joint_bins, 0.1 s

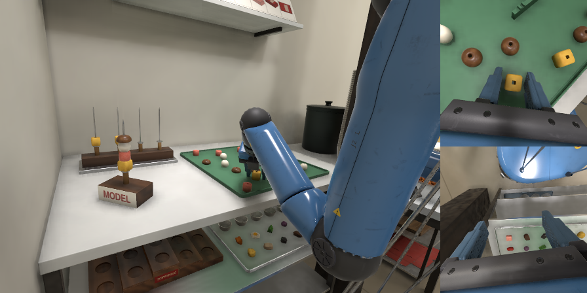R joints 5 -44 141 0 -93 -5, 192 -224 756, 7 0 -100, 0 100 0, 94. L joints -14 -2 126 24 -96 145, 448 34 865, 31 -49 -82, -84 -54 0, 40. Torso joints 599. Camera -2 560 1129, 75 -61 -26, -62 -78 6

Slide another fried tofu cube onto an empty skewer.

128 128 128 128 128 128 255 128 128 128 128 128 128 59 128
